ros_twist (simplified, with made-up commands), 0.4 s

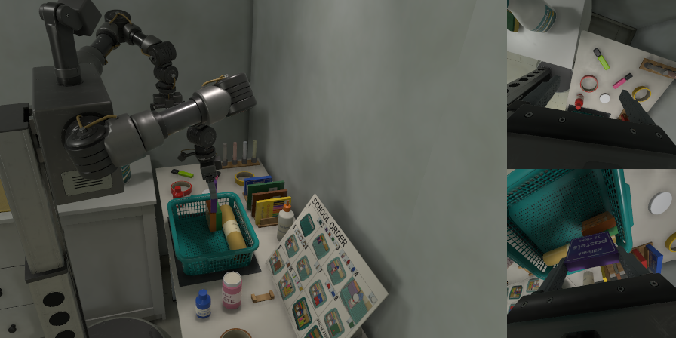R 443 -32 1038, 17 -5 -98, 31 95 1, 87. L 401 380 1121, 0 0 -100, 100 -10 0, 110. Base. Camera 37 -1157 1820, 38 77 -51, 91 -42 4

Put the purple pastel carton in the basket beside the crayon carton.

right_twist: {linear: {x: -0.061, y: 0.049, z: -0.030}, angular: {x: -0.03, y: -0.02, z: 0.32}}
right_gripper: {position: 0.076}
left_twist: {linear: {x: 0.000, y: 0.000, z: 0.000}, angular: {x: 0.00, y: 0.00, z: 0.00}}
left_gripper: {position: 0.110}
cmd_vel: {linear: {x: 0.000, y: 0.000}, angular: {z: 0.000}}
